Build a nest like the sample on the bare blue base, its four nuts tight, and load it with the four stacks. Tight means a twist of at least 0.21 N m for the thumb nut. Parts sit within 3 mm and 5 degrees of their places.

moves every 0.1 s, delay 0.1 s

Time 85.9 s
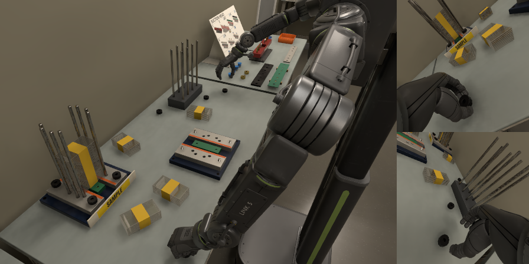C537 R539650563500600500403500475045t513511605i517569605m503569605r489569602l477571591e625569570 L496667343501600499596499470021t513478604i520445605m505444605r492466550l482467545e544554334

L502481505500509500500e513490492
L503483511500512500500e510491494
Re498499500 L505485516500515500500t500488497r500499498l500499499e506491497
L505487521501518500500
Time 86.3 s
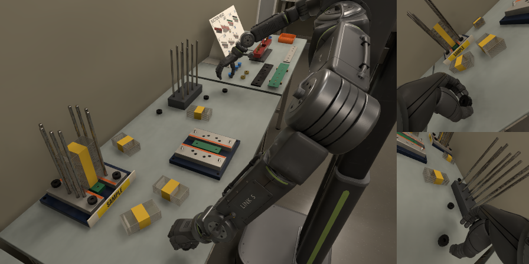C537 R539650563500600500403500475045t513511605i517569605m503569605r489569602l477571591e625568570 L497661345501600499591499459021t513478604i520445605m505444605r492466549l482466544e550551331

L505487523500519500500t500487496m500508497
L505488525500520500500t500485495m500509496r499499499
L505489526500520500500t500484495i499503499m500511495
L506489527501520500500t500484495i499504499
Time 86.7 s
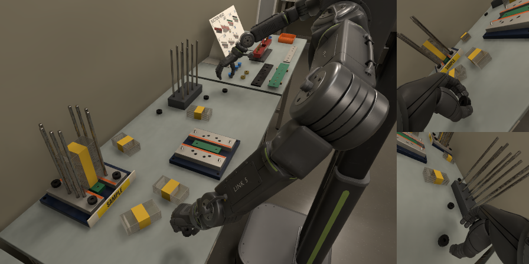C537 R539650563500600500403500475045t513511605i517569605m503569605r489569602l477571591e625568570 L498656353500600499580499440019t514476604i520447604m505443606r492465547l482465543e551548330

L505489527501520500500t499487496i499503499m500511496r500499500
L505488526501520500500t499490498i500502500m501509497
L506487525500520500500t499488497m501510497
L507488526500519500500t499489497
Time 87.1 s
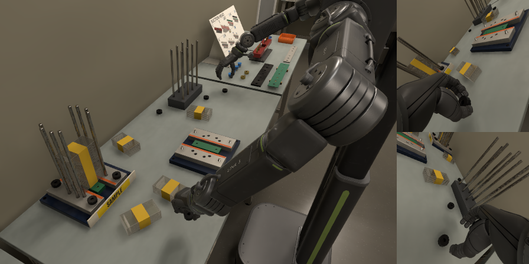C537 R539650563500600500403500475045t513511605i517569605m503569605r489569602l477571591e625568570 L499652362500600499564500423019t513477604i520447604m505443605r492464547l482465543e550547330

L508490528500518500500t499487496
L511493532500515500500t500486496i499503499m499511496
L514495536500512500500
L517497541500508500500
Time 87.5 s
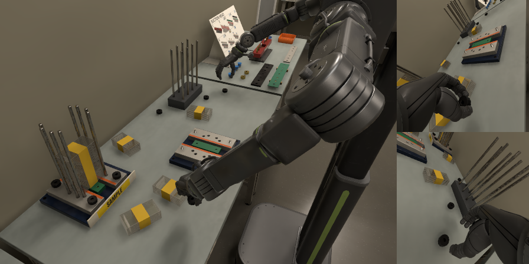C537 R539650563500600500403500475045t513511605i517569605m503569605r489569602l477571591e625568570 L502649372500600499547499412019t513476604i520447604m506442606r492464547l482465543e549546331

L519499543500507500500t500489497i500501500m500510496
L519500543500505500500
L519500540501505500500
L518499539501504500500
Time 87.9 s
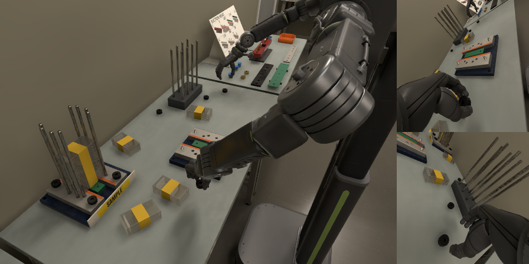C537 R539650563500600500403500475045t513511605i517569605m503569605r489569602l477571591e625568570 L508649387500600498540498408019t513476604i520447605m506443606r492464547l482465543e547547332

L518499538501504500500
L517498538500504500500
L514499533501504500500e496517503
L510499524
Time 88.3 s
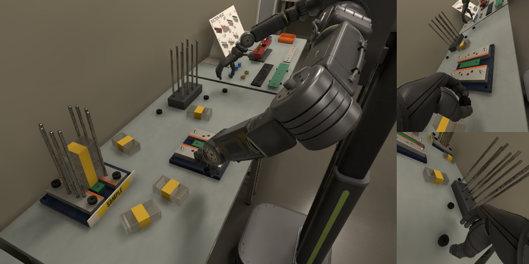C537 R539650563500600500403500475045t513511605i517569605m503569605r489569602l477571591e625568570 L514649400500600499535499406019t513476604i520447605m506443606r492464547l482465543e545551333

L508499517
L508499514500501500500
L508500513
Re499500499 L508500514499501501500e524533495
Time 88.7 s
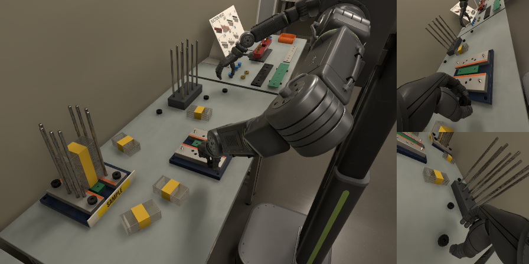C537 R539650564500600500403500475045t513511605i517569605m503569605r489569602l477571591e625569570 L516649406501600500532500405019t513476604i520447605m506443606r492464547l482465543e544555334

L509500517e531543494
L512501521499500502500e538555496
L511499521e537552501
L509504520t501489497m499511496e530549507
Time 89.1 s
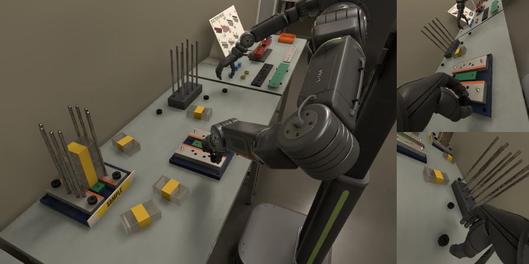C537 R539650564500600500403500475045t513511605i517569605m503569605r489569602l477571591e625569570 L519650413501600499530499405019t513476604i520447605m506443606r492464547l482465543e551567333

L507507518i499502499m499511495e524542511
L505508515500499500500t501488496e519535512
L504507514e516529512
L504507513500498500500e514527512
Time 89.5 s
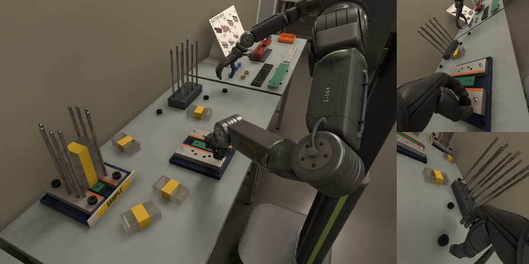C537 R539650564500600500403500475045t513511605i517569605m503569605r489569602l477571591e625569570 L521652419500600499531499405019t514477604i519447604m505444605r492464547l482465543e560582336

L504506511e512523511
L504504508t499487497e511519509
L503502505e509513506
hold
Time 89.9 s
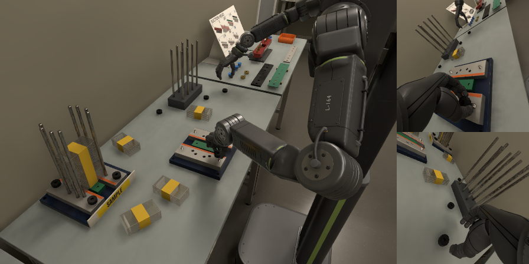C537 R539650564500600500403500475045t513511605i517569605m503569605r489569602l477571591e625569570 L522654423500600499533499405019t514477604i519447604m505444605r492464547l482465543e565590340

hold
hold
hold
Lt498487496i500501500
hold
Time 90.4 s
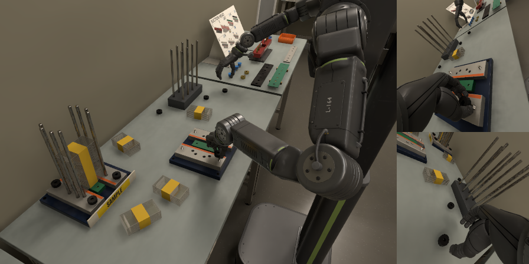C537 R539650564500600500403500475045t513511605i517569605m503569605r489569602l477571591e625569570 L522654424500600499533499405019t514477604i519447604m505444605r492464547l482465543e566592341

hold
hold
Lt499487496m500511496
Lt499486496i500502500
hold
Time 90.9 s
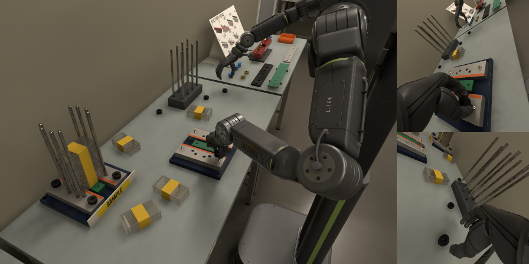C537 R539650564500600500403500475045t513511605i517569605m503569605r489569602l477571591e625569570 L522654424500600499533499405019t513477604i520447604m505443605r492464547l482465543e566592340

hold
L501500499t500485495i499502499m500512495
L502500499e506504502
L502501498e510506503
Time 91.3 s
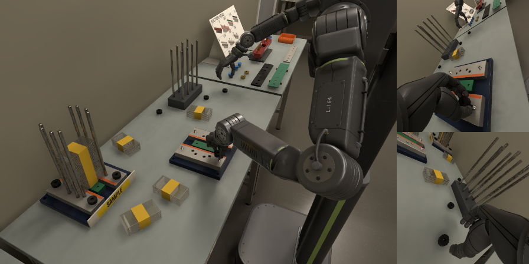C537 R539650564500600500403500475045t513511605i517569605m503569605r489569602l477571591e625569570 L522654424500600499533499405019t512477604i520447605m505443605r492464547l482465543e566592340

L503502498e512507503
L503502497e511506503
L504501497e510506502
L504501498e510506502
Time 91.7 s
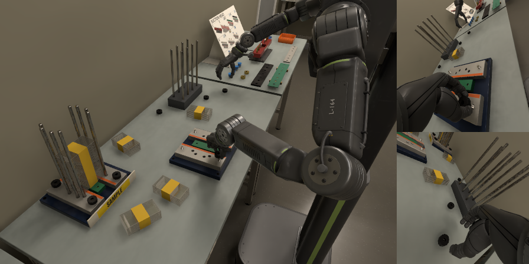C537 R539650564500600500403500475045t513511605i517569605m503569605r489569602l477571591e625569570 L523655423500600499533499405019t512476604i519447604m506443605r492464547l482465543e569594342

Le509506503
L502500499
hold
hold
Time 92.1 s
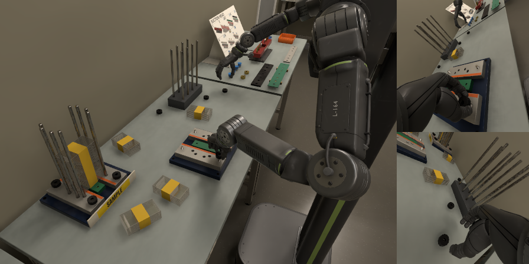C537 R539650564500600500403500475045t513511605i517569605m503569605r489569602l477571591e625569570 L524655423500600499533499405019t512476604i519447604m506443605r492464547l482465543e572595342

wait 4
L501500499e504504502
L501501499e507507504
L501501500e509508506
L501501500e508508506
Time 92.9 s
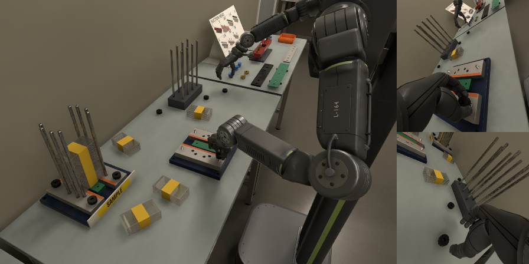C537 R539650564500600500403500475045t513511605i517569605m503569605r489569602l477571591e625569570 L524656423500600499532499405019t512476604i519447604m506443605r492464547l482465543e574596343

L500502500
L500502500
L500502500
L501502499
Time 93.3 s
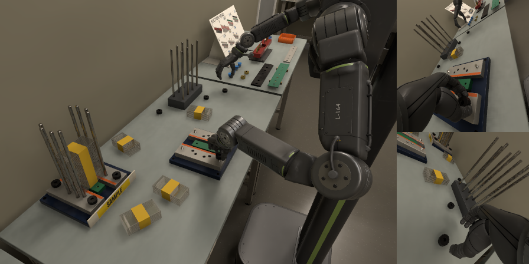C537 R539650564500600500403500475045t513511605i517569605m503569605r489569602l477571591e625569570 L524656423500600499533499405019t512476604i519447604m506443605r492464547l482465543e576599345

L501503499
L501503499
hold
hold
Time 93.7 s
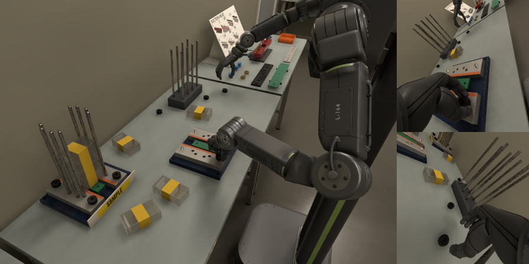C537 R539650564500600500403500475045t513511605i517569605m503569605r489569602l477571591e625569570 L524657423500600499533499405019t512476604i519447604m506443605r492464547l482465543e576599345

hold
hold
hold
hold
Lt501485496m499513495
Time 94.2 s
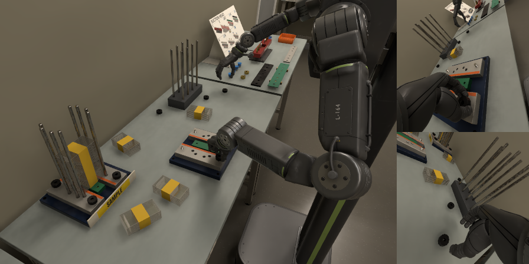C537 R539650564500600500403500475045t513511605i517569605m503569605r489569602l477571591e625569570 L524658423500600499533499405019t512476604i519447604m506443605r492464547l482465543e576599345

hold
hold
hold
hold
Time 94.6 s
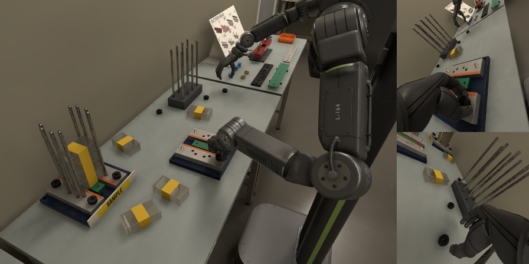C537 R539650564500600500403500475045t513511605i517569605m503569605r489569602l477571591e625569570 L524658423500600499533499405019t513476604i519447604m505443605r492464547l482465543e576599345

L501501499
L501502499
L501503500
hold
hold
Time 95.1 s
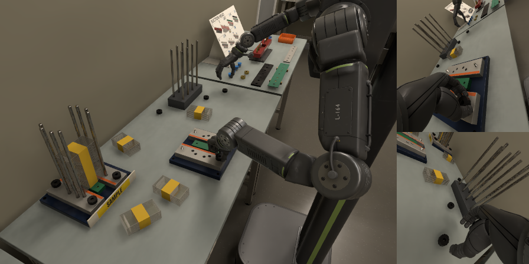C537 R539650564500600500403500475045t513511605i517569605m503569605r489569602l477571591e625569570 L524658423500600499533499405019t513476604i519447604m505443605r492464547l482465543e576599345

hold
Lt499485495m500513494
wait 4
L501501498500508500500
L501501498500516500500
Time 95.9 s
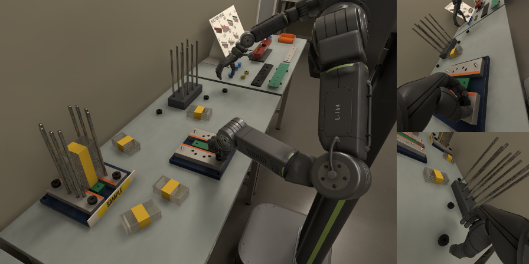C537 R539650564500600500403500475045t513511605i517569605m503569605r489569602l477571591e625569570 L524658423500600499533499405019t513477604i519447604m505444604r492464547l482465543e576599345

L501501497500523500500
L500501497500525500500
L500501497500525500500
L500501498500525500500
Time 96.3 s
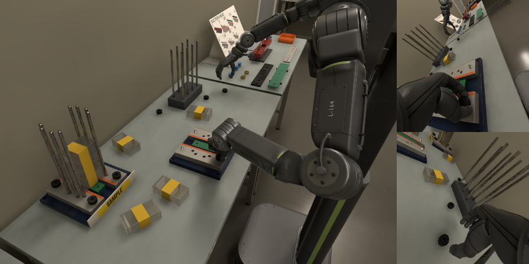C537 R539650564500600500403500475045t513511605i517569605m503569605r489569602l477571591e625569570 L524658423499600499511499401019t513477604i519447604m505444604r492464547l482465543e568596343

L500501498500525500500
L500501498500525499500t497484495m500512495
L500501498500525499500
L500501498500525500500
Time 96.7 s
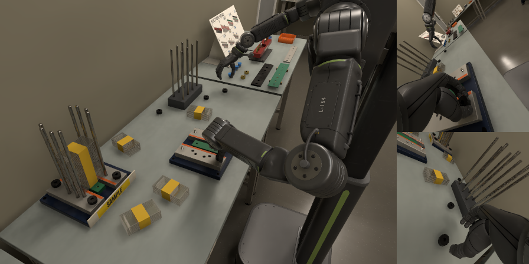C537 R539650564500600500403500475045t513511605i517569605m503569605r489569602l477571591e625569570 L524658422499600499482499402019t513477604i519447604m505444604r492464547l482465543e560594344

L500501498501525500500
L500501498500525500500
L500501498500525500500e481501512
L500501498500525500500e476496511
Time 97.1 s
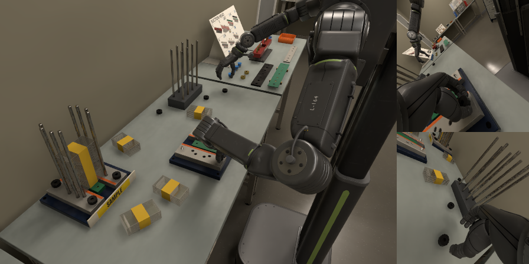C537 R539650564500600500403500475045t513511605i517569605m503569605r489569602l477571591e625569570 L523658422499600500454499411019t512476604i519447604m505443604r492464547l482465543e555595347

L500501498500526500500e472492510
L500501499500526499500e470490510
L500501499500525499500e471490511
L500500499500525500500e473490512
